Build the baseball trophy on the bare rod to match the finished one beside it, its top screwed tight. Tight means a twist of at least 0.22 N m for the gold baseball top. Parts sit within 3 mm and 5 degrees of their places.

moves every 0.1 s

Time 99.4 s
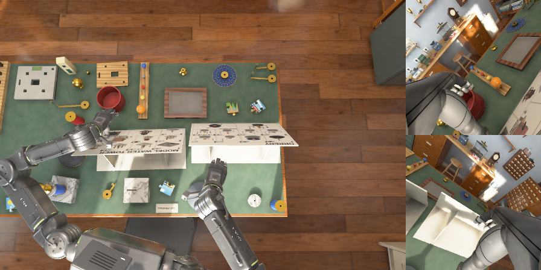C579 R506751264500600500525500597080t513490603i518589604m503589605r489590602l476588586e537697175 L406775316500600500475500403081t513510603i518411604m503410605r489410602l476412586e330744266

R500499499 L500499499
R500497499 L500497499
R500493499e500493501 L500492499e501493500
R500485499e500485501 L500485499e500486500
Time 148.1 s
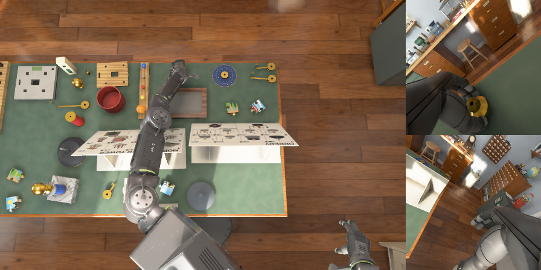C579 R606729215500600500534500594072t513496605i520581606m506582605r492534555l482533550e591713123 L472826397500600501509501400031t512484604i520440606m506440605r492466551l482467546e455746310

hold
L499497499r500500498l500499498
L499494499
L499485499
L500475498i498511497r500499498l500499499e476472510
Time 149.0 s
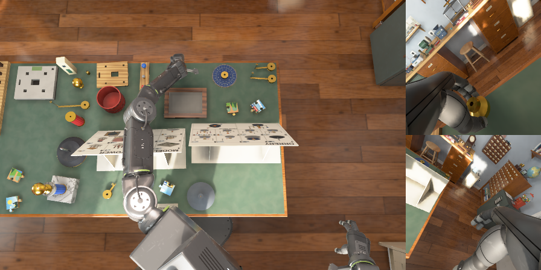C579 R606729215500600500534500594072t513496605i520581606m506582605r492534555l482533550e591713123 L472812397499600501509501400031t512484605i520440605m506441605r492466548l482465543e442730315

L497435497t503479495r500499499
L498435497
L499443498
L499456499
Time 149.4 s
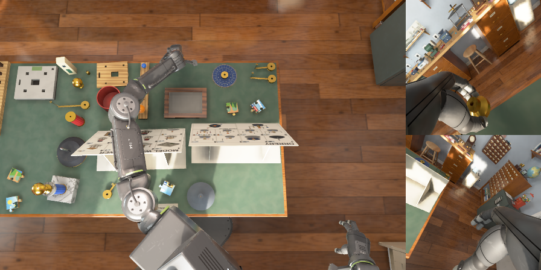C579 R606729215500600500534500594072t513496605i520581606m506582605r492534555l482533550e591713123 L471788396500600501509501400031t513484605i520440605m506441605r492465547l482465543e432719314

L499472499
L500485499
hold
hold
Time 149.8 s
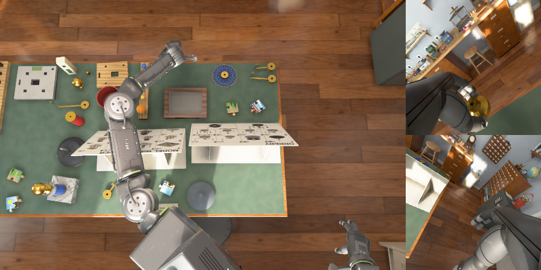C579 R606729215500600500534500594072t513496605i520581606m506582605r492534555l482533550e591713123 L471781396499600501509501400031t513484605i520440605m506441605r492465547l482465543e430717314

hold
hold
B497503500
B492508499
B486513498
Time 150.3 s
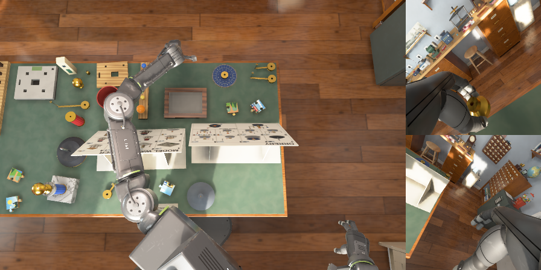C579 R605730215500600500534500594072t513496605i520581606m506582605r492534555l482533550e589713123 L470781396499600501509501400031t513484605i520440605m506441605r492465547l482465543e428716314

B481518498
B476523498
B471528498
B467532498
